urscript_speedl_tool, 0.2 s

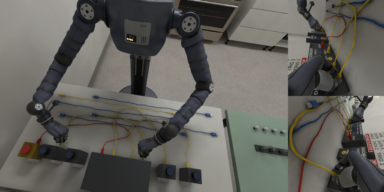R -398 811 153, -13 83 -54, 97 1 -23, 0, tips 8 35 125, 17 55 126, 7 44 67, -10 41 59, -22 40 54. L 54 806 78, -9 77 -64, 99 0 -14, 0, tips 16 -37 125, 16 -57 126, 6 -45 62, -10 -43 56, -22 -42 51. Base. Camera 850, 6 87 49, 100 -7 0

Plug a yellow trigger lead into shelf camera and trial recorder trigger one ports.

speedl(in_tool([-0.019, 0.006, 0.007, -0.06, 0.00, -0.09]), a=5) # right
rq_move(255) # right
set_thumb([0.000, 0.000, 0.000]) # right
set_index([0.000, 0.000, 0.000]) # right
set_middle([0.000, 0.000, 0.000]) # right
set_ring([0.000, 0.000, 0.000]) # right
set_little([0.000, 0.000, 0.000]) # right
speedl(in_tool([0.000, 0.000, 0.000, 0.00, 0.00, 0.00]), a=5) # left
rq_move(255) # left
set_thumb([0.000, 0.000, 0.000]) # left
set_index([0.000, 0.000, 0.000]) # left
set_middle([0.000, 0.000, 0.000]) # left
set_ring([0.000, 0.000, 0.000]) # left
set_little([0.000, 0.000, 0.000]) # left
set_base([0.000, 0.000, 0.00])
